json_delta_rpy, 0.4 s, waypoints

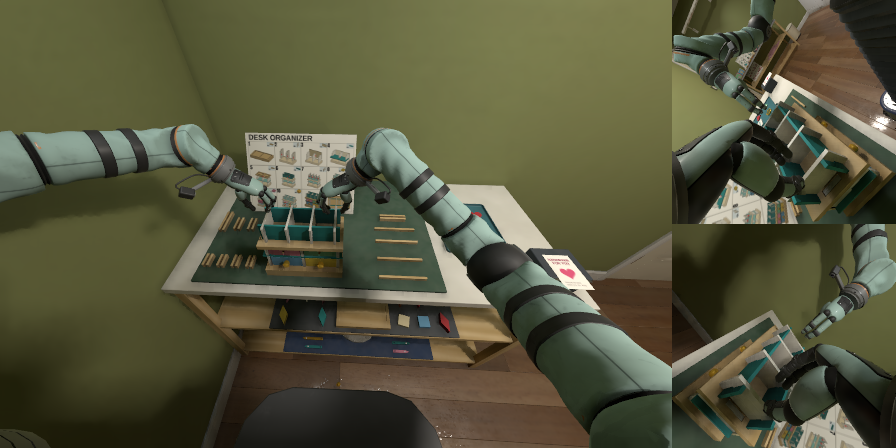R 531 23 1055, 18 0 -98, 1 100 0, 25, tips 13 21 104, 18 58 105, 4 58 105. L 533 217 1054, 18 -1 -98, 1 100 0, 24, tips 13 -21 104, 17 -58 105, 3 -58 105. Base. Camera 108 4 1442, 69 3 -72, 4 -100 0

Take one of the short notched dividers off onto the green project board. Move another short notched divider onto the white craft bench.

{"right": {"position": {"x": 9.7, "y": 0.1, "z": -50.6}, "rotation": {"roll": 0.0, "pitch": 0.2, "yaw": 0.0}, "thumb": {"thumb_x": 0.1, "thumb_y": -0.2, "thumb_z": 0.0}, "index": {"index_x": 0.0, "index_y": 0.4, "index_z": 0.0}, "middle": {"middle_x": 0.0, "middle_y": 0.0, "middle_z": -0.4}}, "left": {"position": {"x": 7.9, "y": -3.8, "z": -49.0}, "rotation": {"roll": 0.0, "pitch": 0.2, "yaw": 0.0}, "grip": 0.31, "thumb": {"thumb_x": 0.1, "thumb_y": 0.4, "thumb_z": -0.2}, "index": {"index_x": 0.0, "index_y": -0.7, "index_z": 0.7}}, "base": {"forward": -0.1, "left": 0.0, "turn_left": 0.0}}
